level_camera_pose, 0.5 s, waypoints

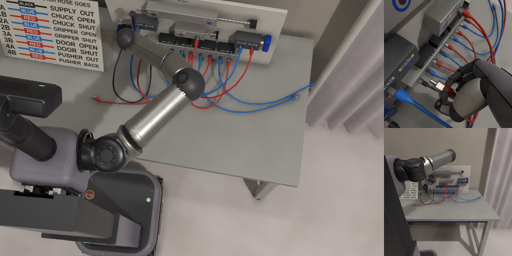R -191 1301 721, -34 81 47, 88 45 -15, 2, tips 15 27 90, 16 47 91, 6 37 53, -8 35 47. Base. Camera 2281, -2 95 30, 100 2 0
R452825430466581547588545485002t500500500i500500500m500500500r500500500 B500500500

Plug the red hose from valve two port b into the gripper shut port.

R453826435467580551588546485000t502515493i503486492
